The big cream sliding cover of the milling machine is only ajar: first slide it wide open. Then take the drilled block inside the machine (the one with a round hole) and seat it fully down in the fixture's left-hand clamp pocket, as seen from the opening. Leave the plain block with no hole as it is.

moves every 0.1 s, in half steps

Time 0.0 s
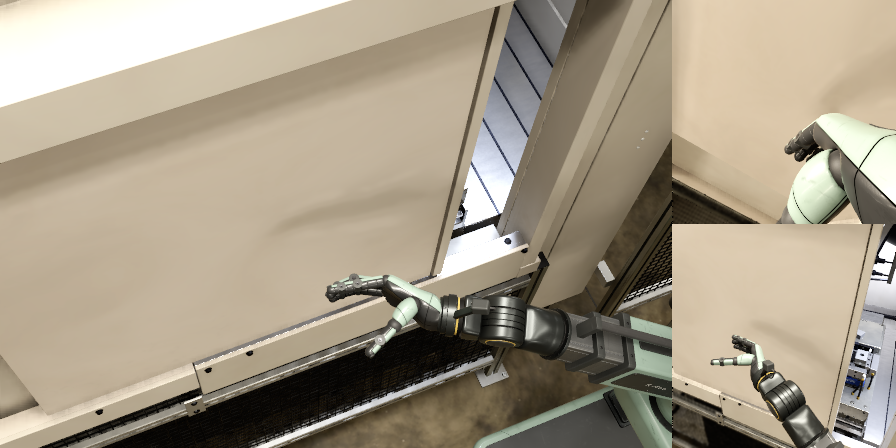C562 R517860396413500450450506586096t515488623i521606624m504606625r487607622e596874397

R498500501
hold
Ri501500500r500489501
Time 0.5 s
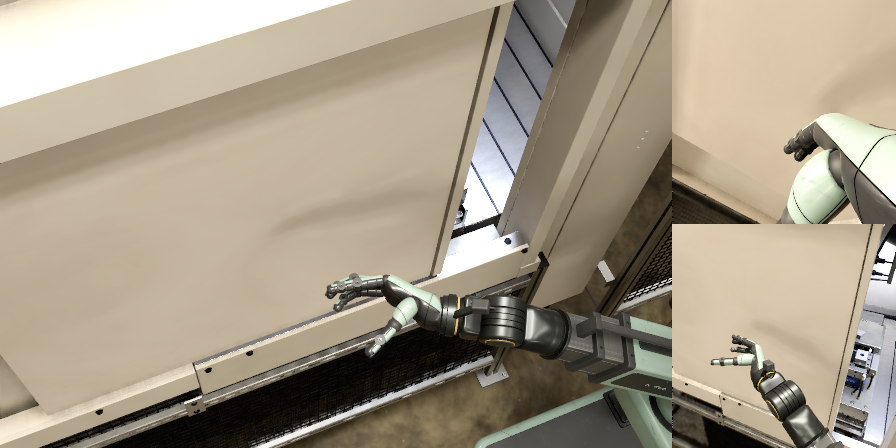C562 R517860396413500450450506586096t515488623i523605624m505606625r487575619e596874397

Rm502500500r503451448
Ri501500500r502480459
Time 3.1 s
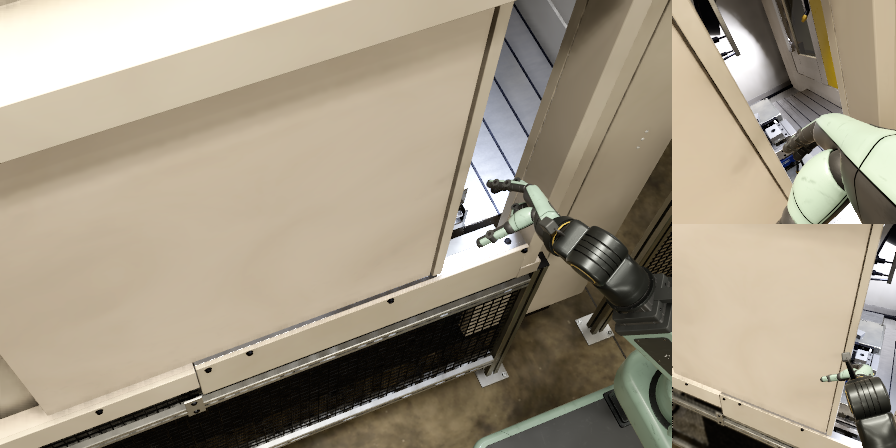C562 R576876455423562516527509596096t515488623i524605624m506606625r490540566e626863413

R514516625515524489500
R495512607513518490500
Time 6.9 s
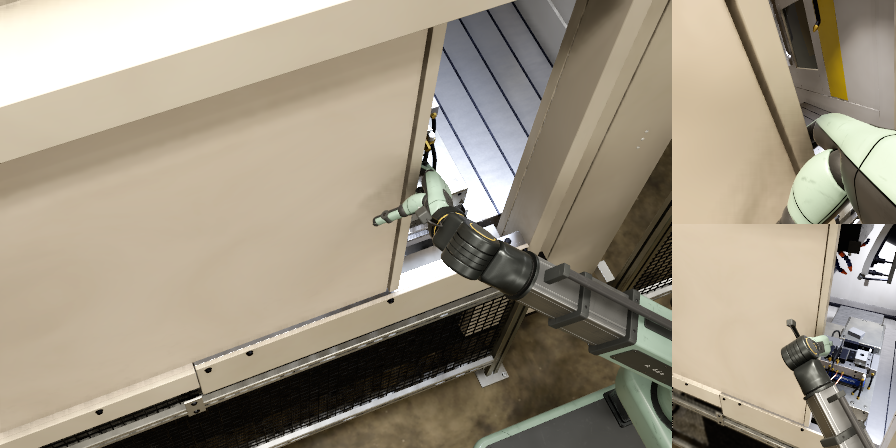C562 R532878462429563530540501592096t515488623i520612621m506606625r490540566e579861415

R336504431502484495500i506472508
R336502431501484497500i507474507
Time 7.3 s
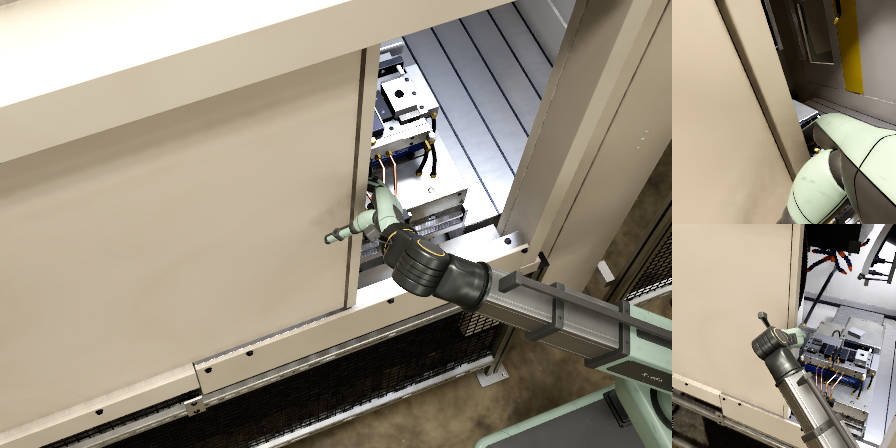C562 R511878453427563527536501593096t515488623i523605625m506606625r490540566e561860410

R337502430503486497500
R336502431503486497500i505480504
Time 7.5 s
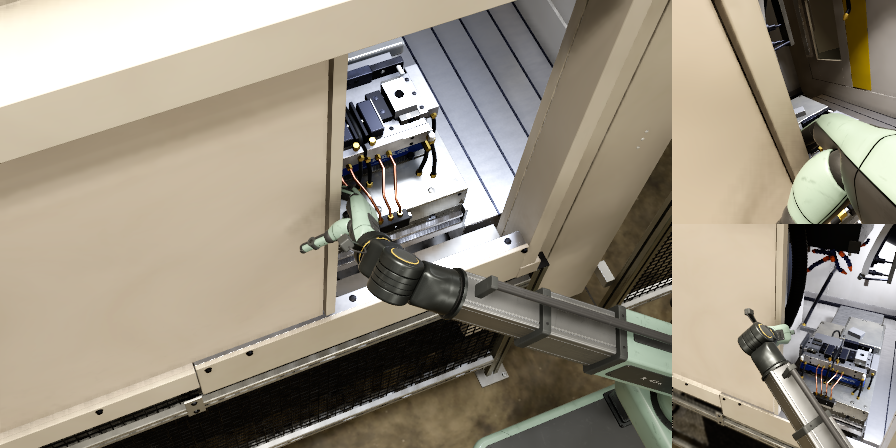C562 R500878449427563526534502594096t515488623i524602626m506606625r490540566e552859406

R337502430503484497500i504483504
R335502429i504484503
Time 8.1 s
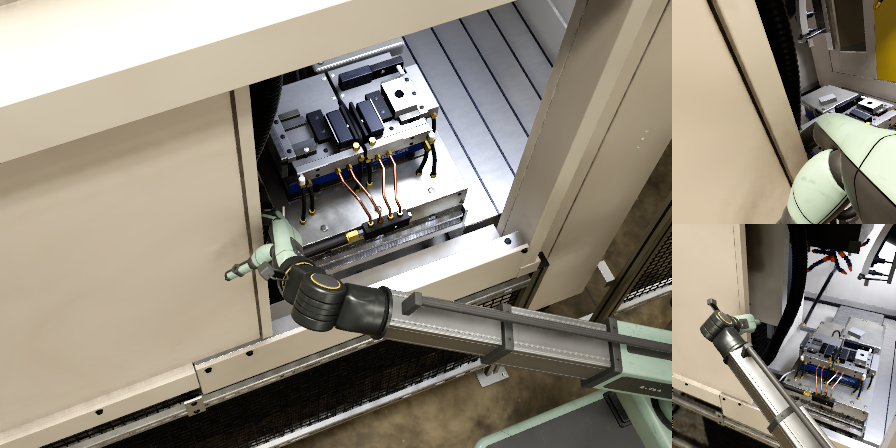C562 R469878436426563521529501596096t515488623i525602626m506606625r490540566e523858397

R348502434503486497500i504487503
R361504439i503489503
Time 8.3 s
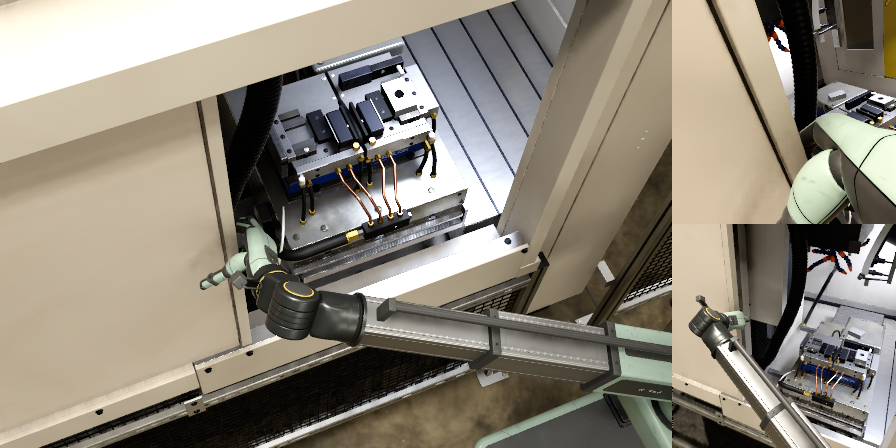C562 R459878432425564520527501596096t515488623i525601626m506606625r490540566e514857394

R376504444503488497500i503490502
R396504453i503491502
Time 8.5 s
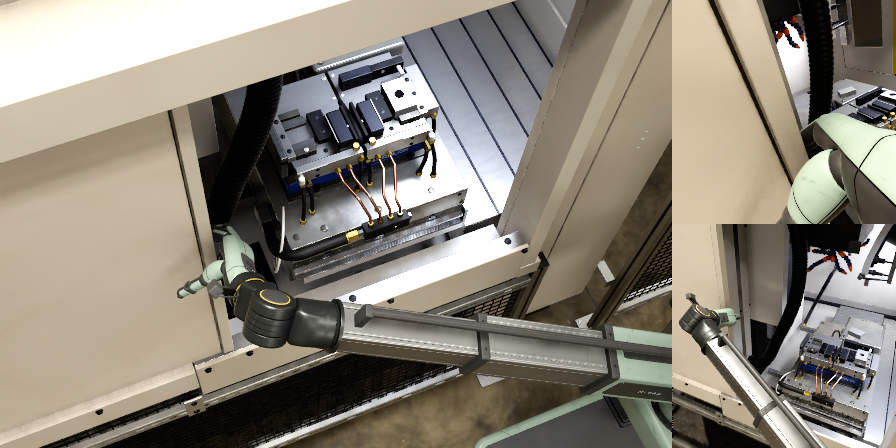C562 R450878428425563519525501597096t515488623i525602626m506606625r490540566e506857391

R412502460i503492502
R431502469501492497500i503492502
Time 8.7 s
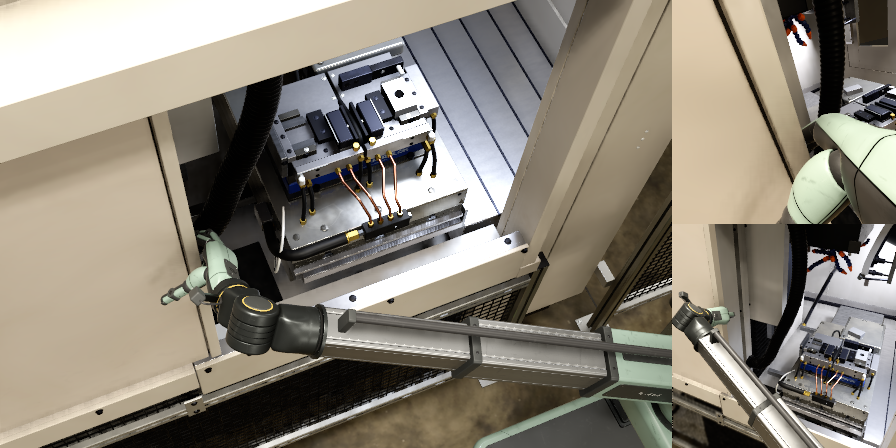C562 R444878425425564518524501597096t515488623i525603625m506606625r490540566e501857389

R447502475i503492502
R461502482i503492502
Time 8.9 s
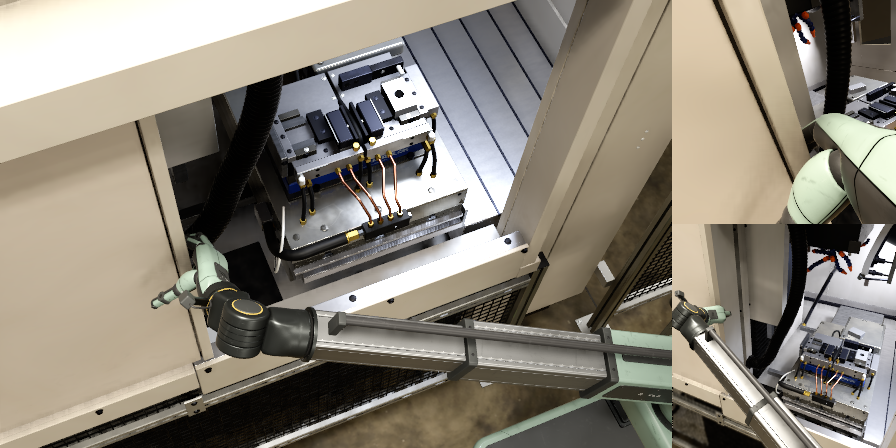C562 R441878424425563518524501597096t515488623i525603625m506606625r490540566e498857388

R472502486i502493502
hold
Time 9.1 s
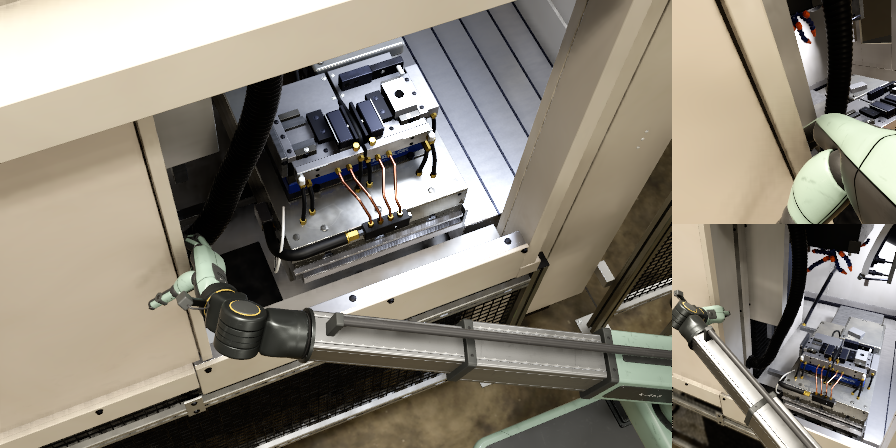C562 R441878423424563518524502597096t515488623i523605624m506606625r490540566e497857388

Ri504491502
hold
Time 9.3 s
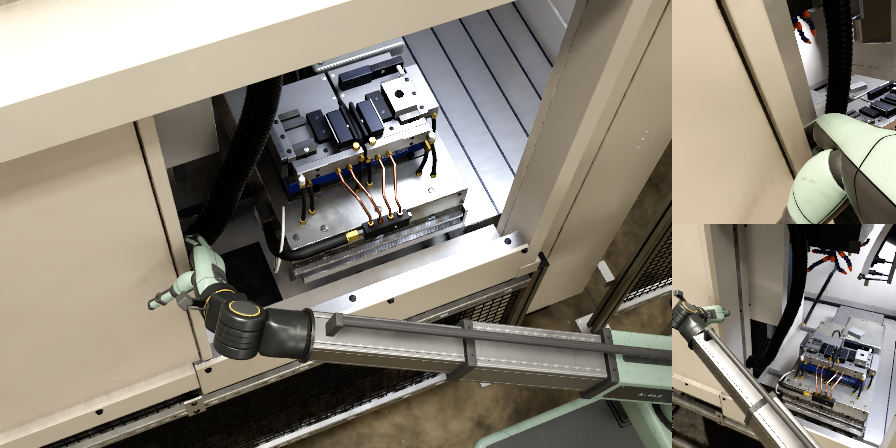C562 R440878423424563518524502597096t515488623i523606624m506606625r490540566e497857388

Ri505489503
R482502493i505488504
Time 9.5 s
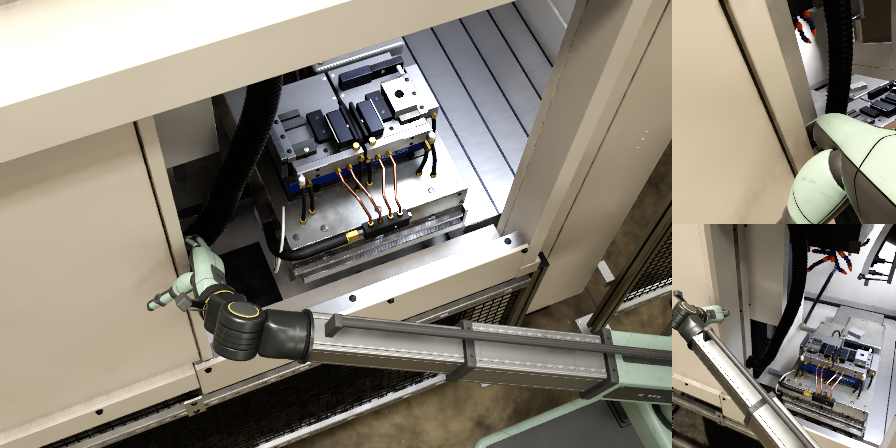C562 R440878423424563518524502597096t515488623i523605624m506606625r490540566e497857387

R490504498502492495500i504486504
R502508505502488495500t500501500i504483504m500499500
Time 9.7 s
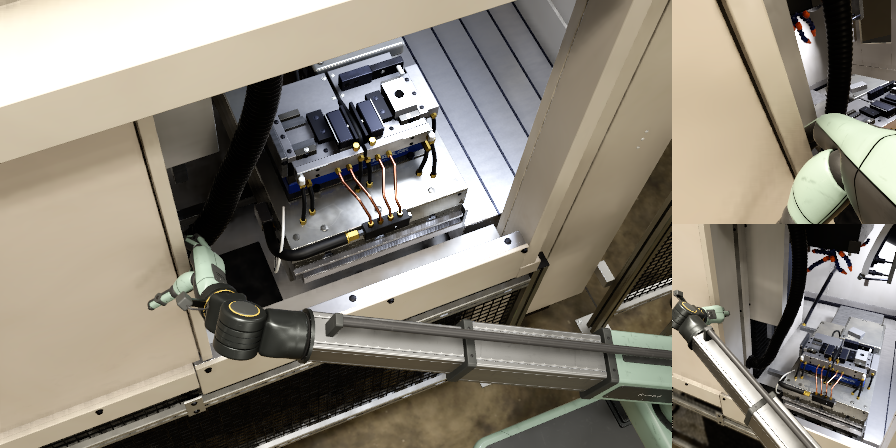C562 R441878423424563518524502597096t515488623i523605624m506606625r490540566e497857388

R529512522502484495500i504485504
R560518541502480495500i503486503m500499500
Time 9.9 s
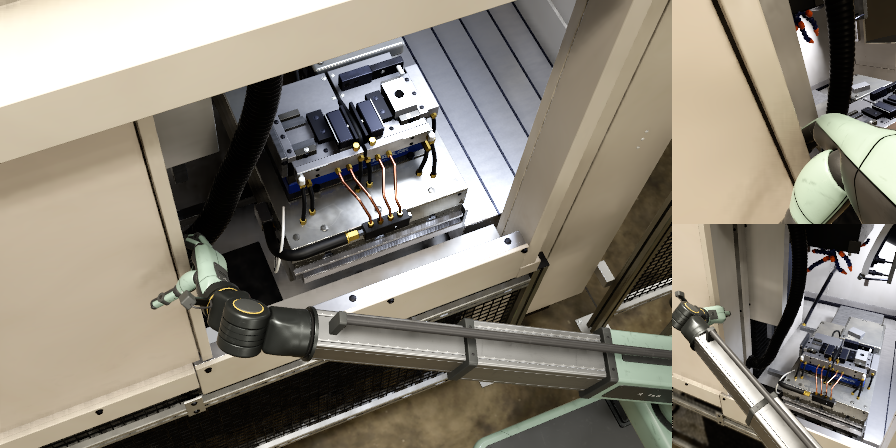C562 R442879424424563516521501598096t515489623i526597626m506606625r490540566e500857389

R590522563500478496500m500499500
R611520582501478497500t500501501i499502500m500498500
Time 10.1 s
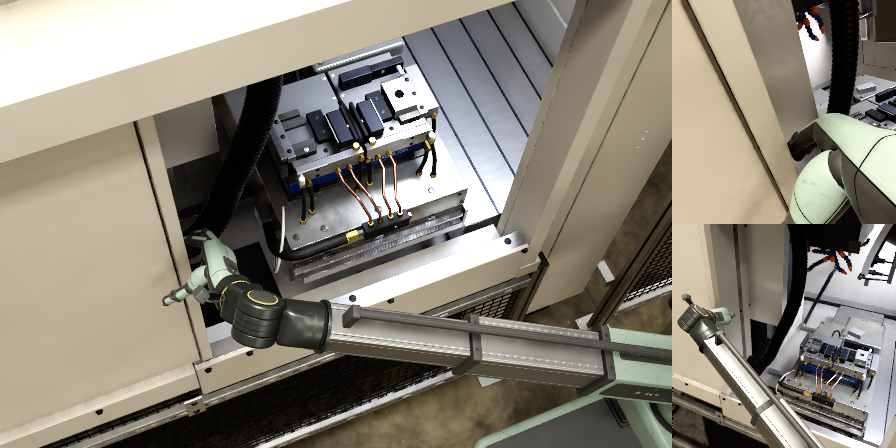C562 R447881428424564512516500599093t515489623i527588628m506605625r490540566e507859394

R618520592501478497500i497513498m500499500
R617524599501480497500t500502501i497513497m500499500
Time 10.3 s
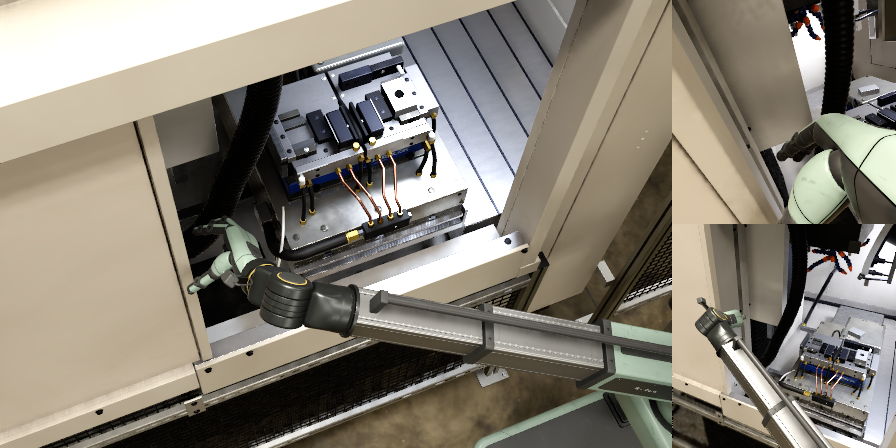C562 R456882434424565507510500600095t515489623i526595627m506604625r490540566e517860402

R611528601503482497500m500499500
R606528606503482497500t500501500m500498500
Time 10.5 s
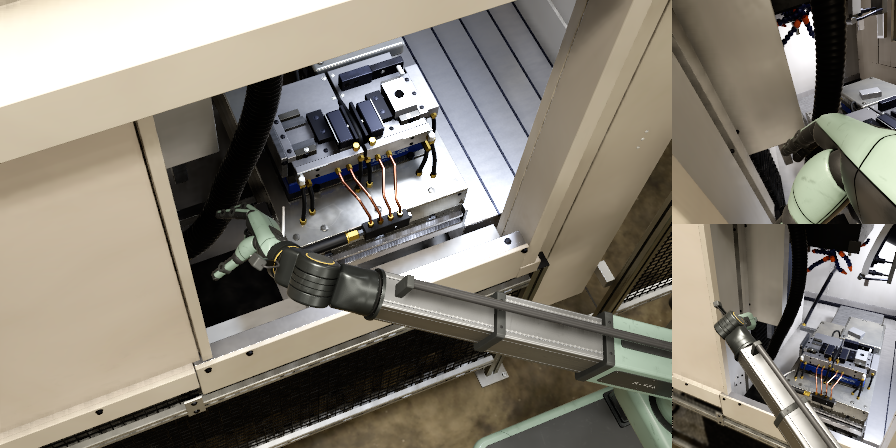C562 R464884442424565504505500600096t515490624i524602625m506604625r490540566e527863410

R604528609502484495500
R599528613504484494500t500501500i500499500
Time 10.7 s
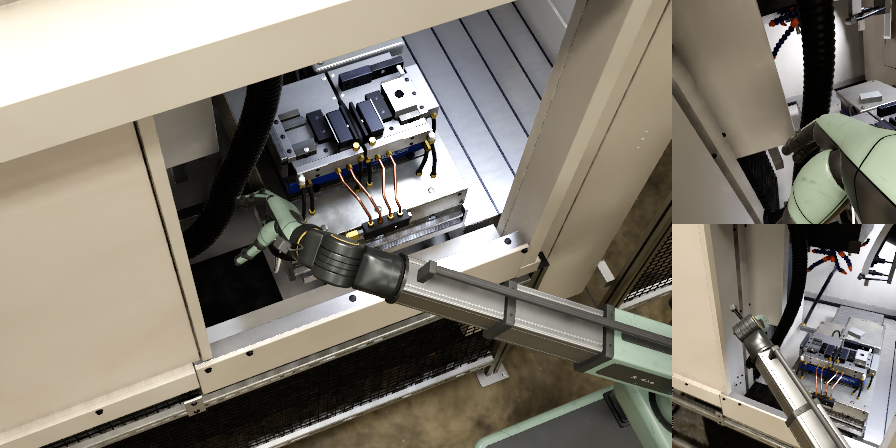C562 R472887450425566501500499600096t515491624i524602625m506602625r490540566e536865418

R595528615503486492500m500499500
R590530618505486491500t500501500i500499500m500498500
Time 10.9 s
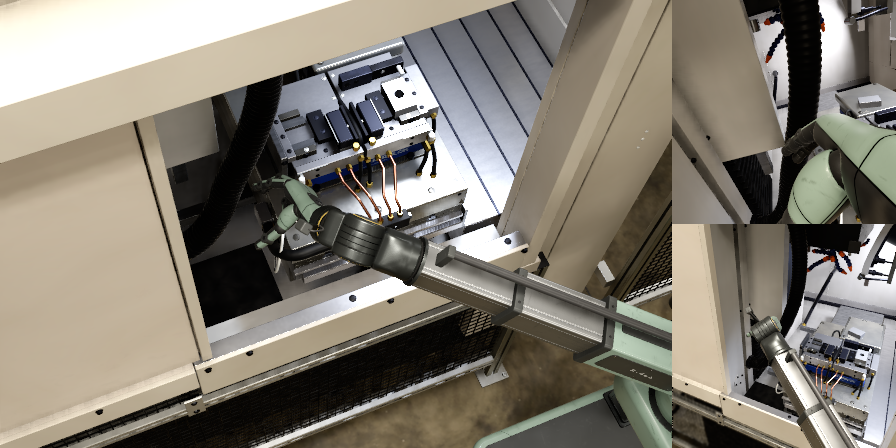C562 R480889459426567498496498600095t515492624i524601625m506602625r490540566e544867427

R586530619504488489500m500499500
R584532620506490489500t500501500i500499500m500499500
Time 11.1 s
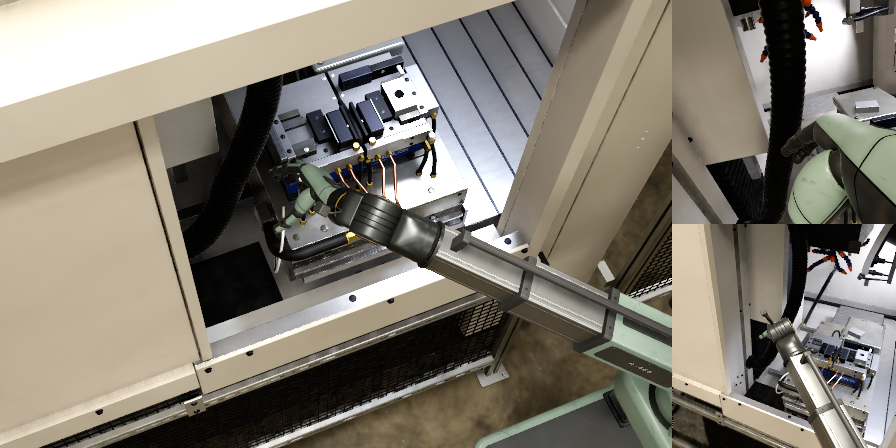C562 R486891467428569496492497600093t515492624i524601625m506601625r490540566e550868435

R583532623505490487500
R582532623505490487500t500502500i500499500m500498500
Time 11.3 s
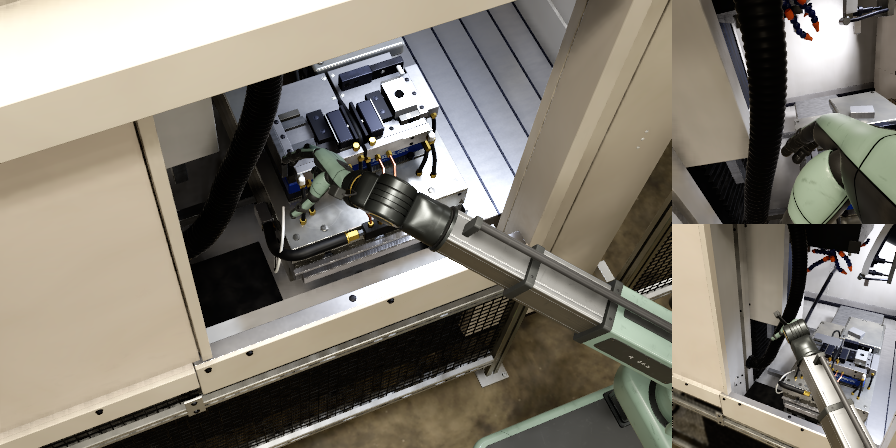C562 R493894477430571495489496599092t515493624i524600625m506601625r490540566e556870443

R578534625506490484500i500499500
R575534624506490484500i500499500
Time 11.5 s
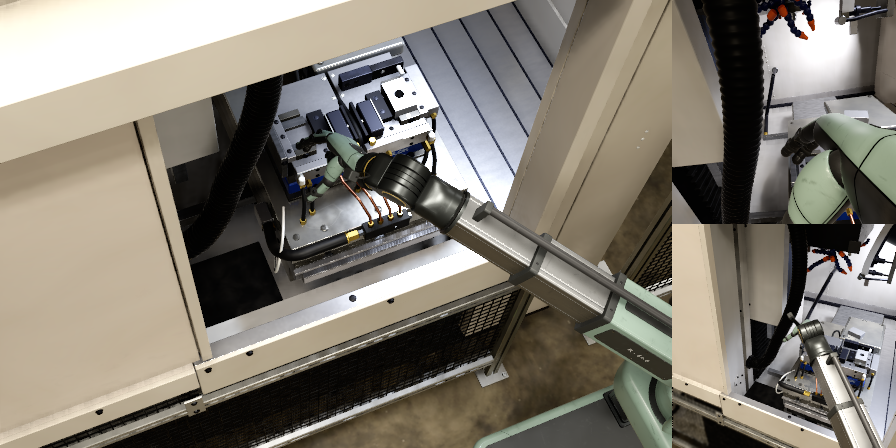C562 R499897486433574494486496599090t515494624i524599625m506599625r490540566e561871452

R573536625507492482500i500499500
R573536625506492480500
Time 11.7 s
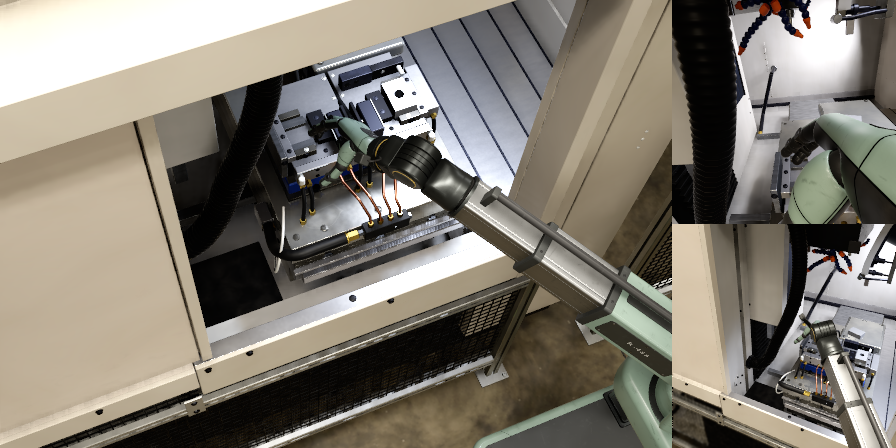C562 R505899496437577494484495598089t515495624i524599625m506599625r490540566e565872460

R573536625507492477500
R573536623506490475500
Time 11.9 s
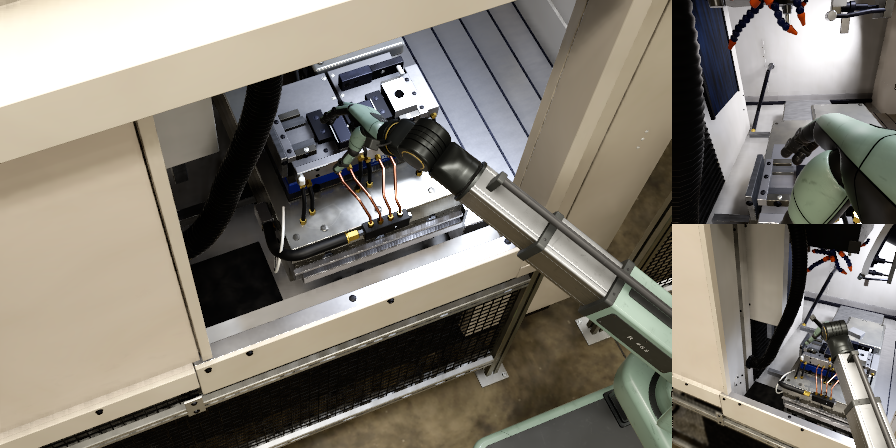C562 R510902505441581494481494598089t515495624i524598625m506599625r490540566e568873469

R573538623506490473500
R573540623505490472500
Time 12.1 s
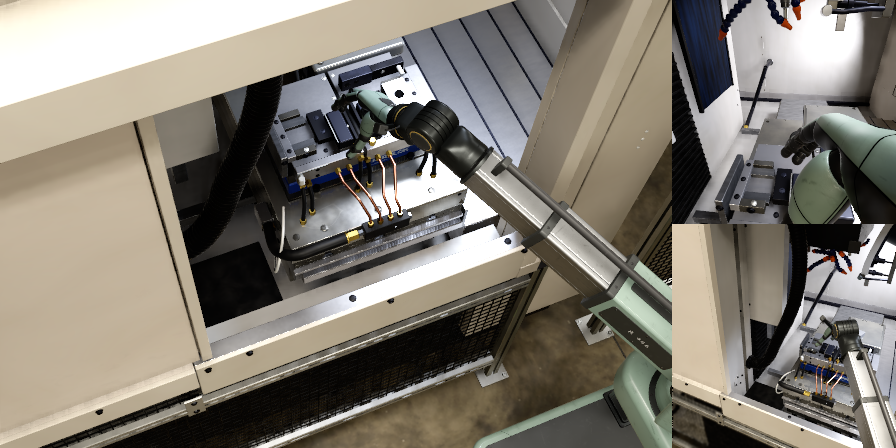C562 R516905515447584493478494597089t515495624i524598625m506599625r490540566e571874477

R574542622507490471500
R574544620506488469500
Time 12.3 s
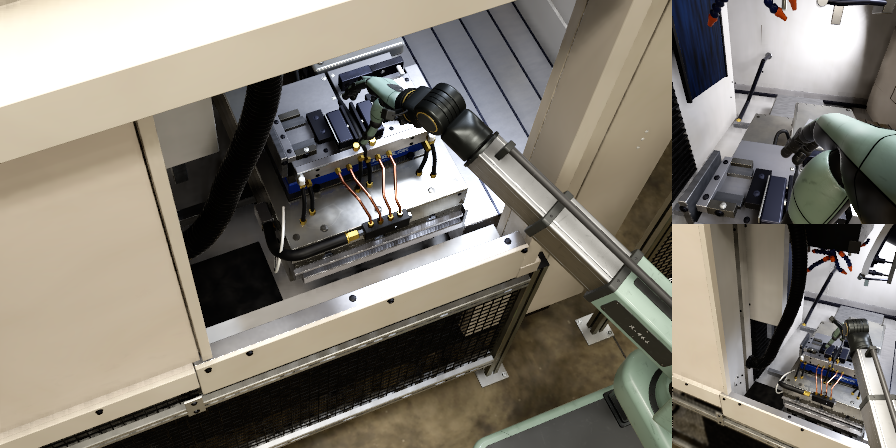C562 R522909524453588493475494597089t515495624i524598625m506599625r490540566e574875486

R575544618507488466500
R576544615506486464500
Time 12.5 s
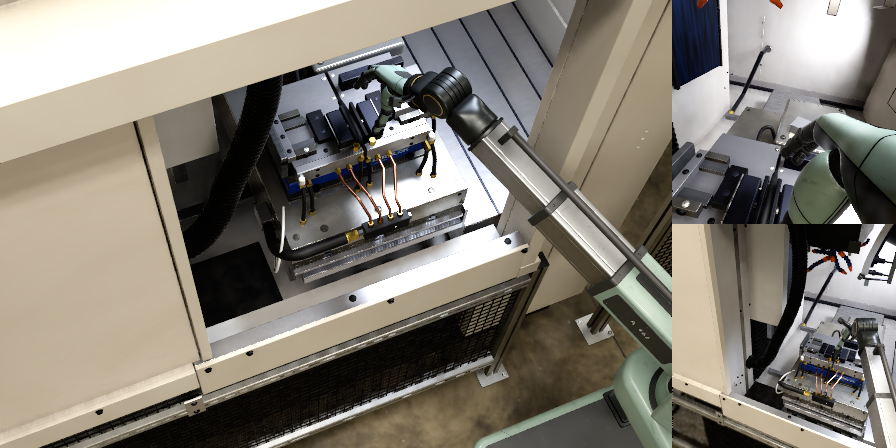C562 R528913533461592493471495596089t515495624i524598625m506599625r490540566e576876495

R575544609505486463500
R570544598504486465500
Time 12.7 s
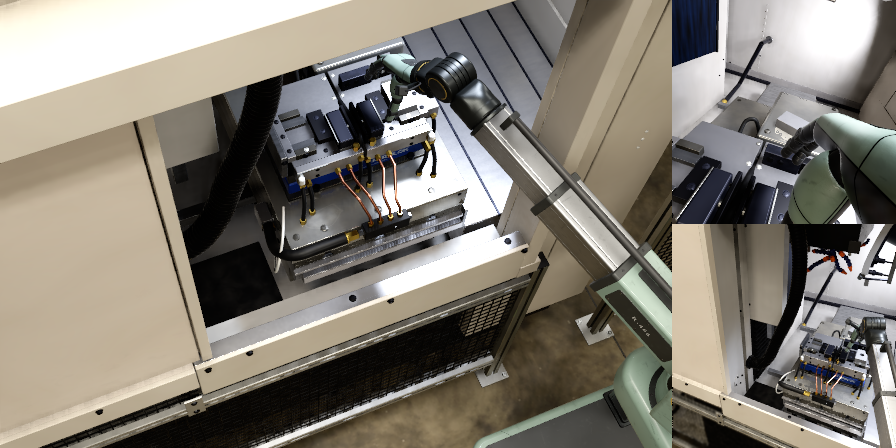C562 R534916542470595493467496594089t515495624i524598625m506599625r490540566e578877503

R556534576503488472500
R540524555502492479500
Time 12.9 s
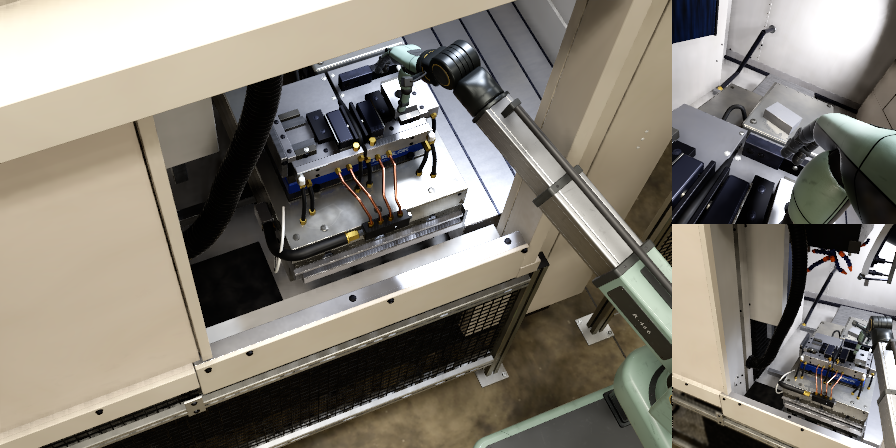C562 R539920549478597493463499593089t515495624i524598625m506599625r490540566e580878510

R523514531
R511506515501498493500
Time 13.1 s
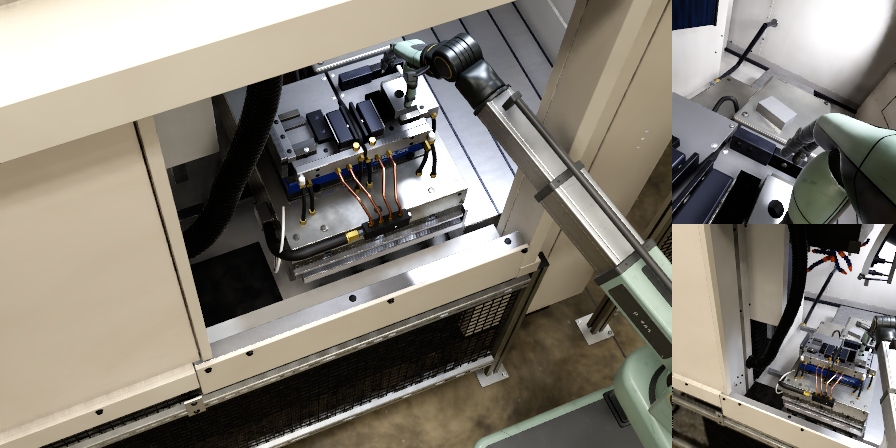C562 R542921553482598493462500592089t515495624i524598625m506599625r490540566e580878513

hold
hold
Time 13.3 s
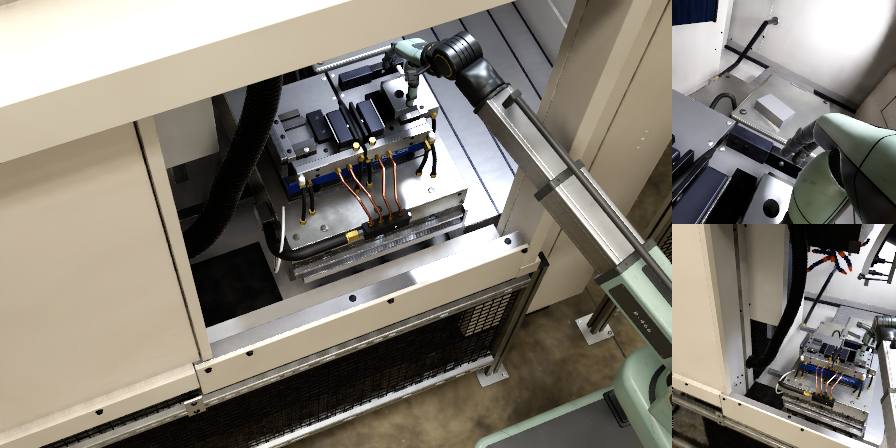C562 R543922553484598493461500592089t515495624i524598625m506599625r490540566e580878514

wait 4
R498498496
hold
hold
R501508497
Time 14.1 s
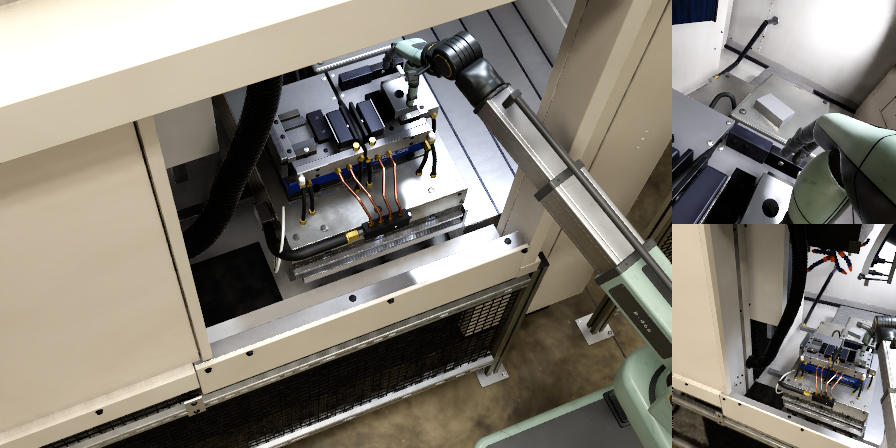C562 R543922553484598493462500592089t515495624i524598625m506599625r490540566e580878514

R501522497
R503540497
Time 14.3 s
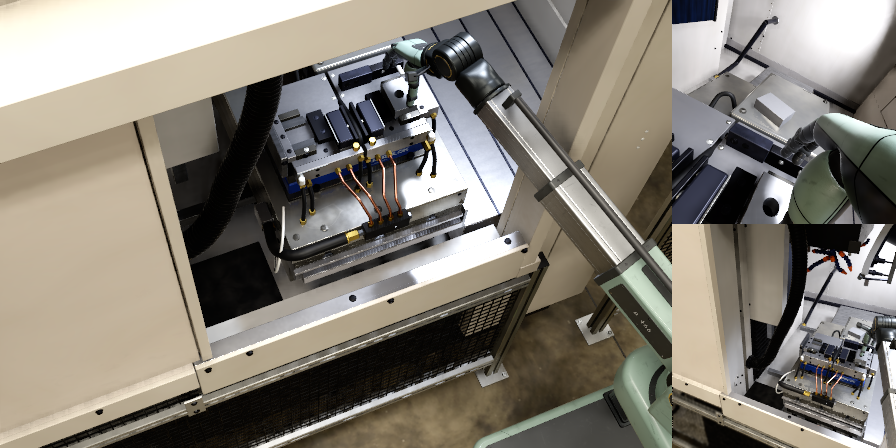C562 R543923553484598493462500592089t515495624i524598625m506599625r490540566e581879514

R501552497
R501552497
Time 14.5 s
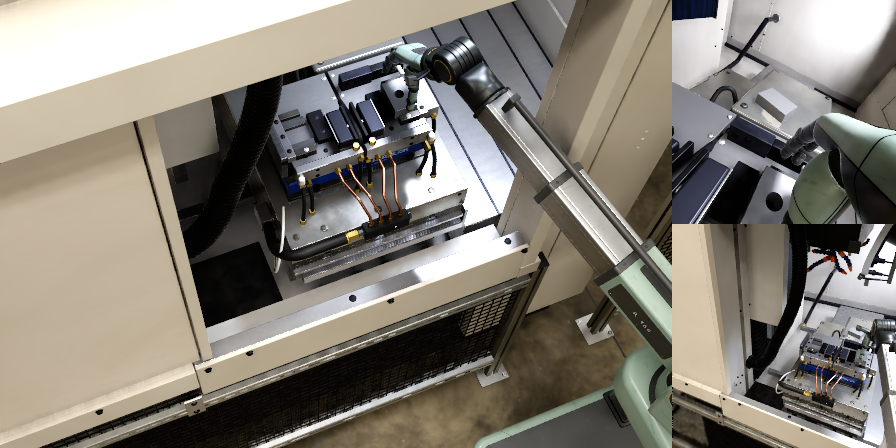C562 R543926553484598493461500592089t515495624i524598625m506599625r490540566e581882513

R501544497
R501530497
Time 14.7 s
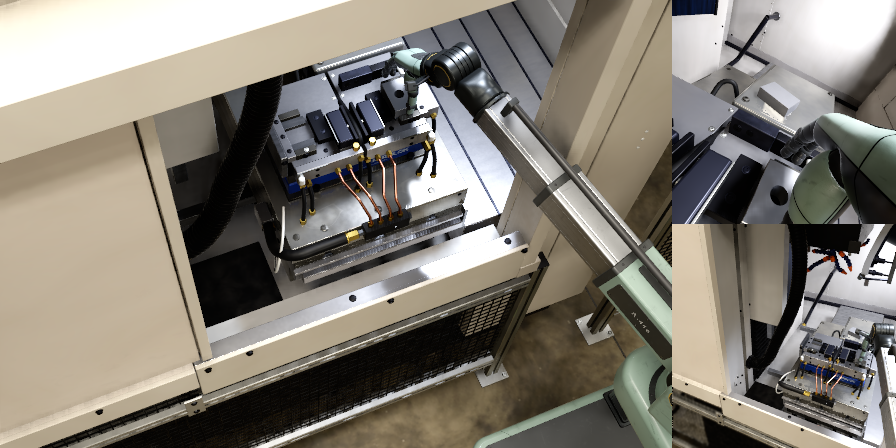C562 R543930553484598493461500592089t515495624i524598625m506599625r490540566e581886513

hold
hold
